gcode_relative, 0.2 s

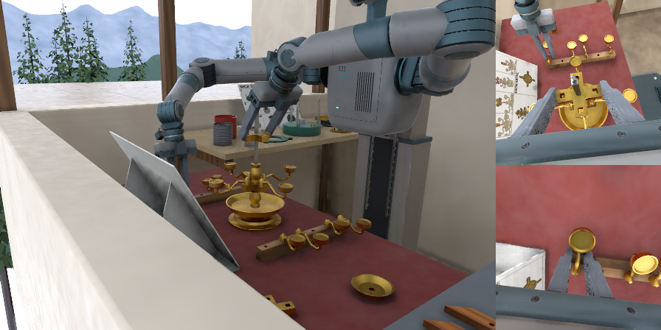R 649 -238 42, 0 25 -97, -100 0 0, 22. L 536 2 263, -2 -59 -80, -100 2 1, 80. Base. Camera 1183 852 463, -57 -78 -26, -81 59 1

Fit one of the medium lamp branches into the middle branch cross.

T1 G91 G1 X-0.2 Y-0.4 Z0.0 A0.0 B0.0 C0.0 S0.2
T2 G91 G1 X-1.3 Y0.2 Z-32.0 A0.0 B0.0 C0.0 S69.5
